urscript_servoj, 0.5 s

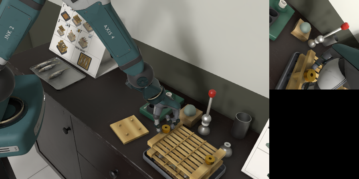R joints 1 28 123 -3 -22, 546 -6 963, -6 -22 -97, 95 28 -12, 23, tips 15 20 124, 15 73 125, 6 43 74. Torso joints 708. Base. Camera 343 -625 1597, 12 79 -60, 99 -15 1
servoj([0.0151, 0.4838, 2.1522, -0.0447, -0.3762])
rq_move(194)
set_thumb([0.015, 0.020, 0.124])
set_index([0.015, 0.073, 0.125])
set_middle([0.006, 0.043, 0.074])
set_torso([0.708])
set_base([0.000, 0.000, 0.0000])

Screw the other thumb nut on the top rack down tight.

servoj([-0.0259, 0.4774, 2.2837, -0.3352, -0.9020])
rq_move(193)
set_middle([0.006, 0.044, 0.074])
set_base([0.000, 0.000, 0.0002])
